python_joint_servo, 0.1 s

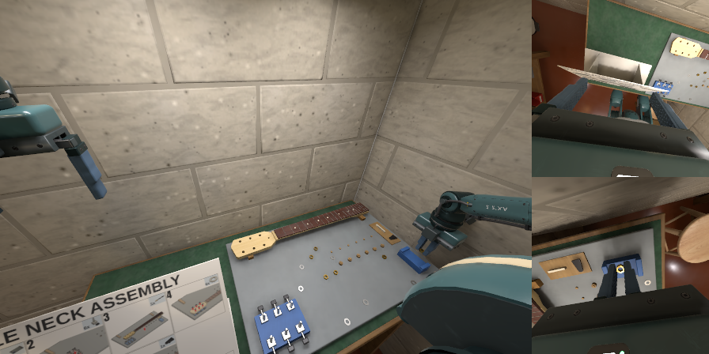R joints 40 95 -76 72 -73 57 -117, 266 -677 77, 0 0 -100, -100 1 0, 13. L joints 122 42 -91 99 117 -106 60, 414 184 448, 0 0 -100, 0 -100 0, 110. Torso joints 443. Base. Head -22 32. Camera 112 -34 609, 79 -32 -53, -37 -93 0
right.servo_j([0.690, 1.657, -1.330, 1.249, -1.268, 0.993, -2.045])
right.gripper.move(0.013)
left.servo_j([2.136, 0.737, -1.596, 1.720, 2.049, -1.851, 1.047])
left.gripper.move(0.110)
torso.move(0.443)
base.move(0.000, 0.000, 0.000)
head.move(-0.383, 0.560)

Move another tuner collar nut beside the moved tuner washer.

right.servo_j([0.690, 1.726, -1.280, 1.488, -1.373, 1.004, -1.833])
right.gripper.move(0.008)
